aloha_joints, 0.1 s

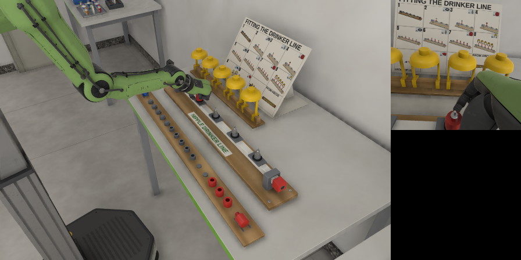R joints 14 -4 63 -32 36, 588 -95 98, 21 41 -89, 89 -46 0, 20, tips 16 23 124, 15 71 126, 7 44 70, -10 41 63. Torso joints 937. Base. Camera -48 -939 786, 45 63 -63, 78 -62 -7
[0.239, -0.062, 1.099, -0.558, 0.632, 0.20, 0.016, 0.023, 0.124, 0.015, 0.071, 0.126, 0.007, 0.044, 0.070, -0.010, 0.041, 0.063, 0.937, 0.000, 0.000, 0.000]

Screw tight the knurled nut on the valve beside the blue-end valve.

[0.272, -0.066, 1.086, -0.626, 0.504, 0.21, 0.016, 0.023, 0.124, 0.015, 0.070, 0.126, 0.007, 0.044, 0.072, -0.010, 0.040, 0.066, 0.937, 0.000, 0.000, 0.000]
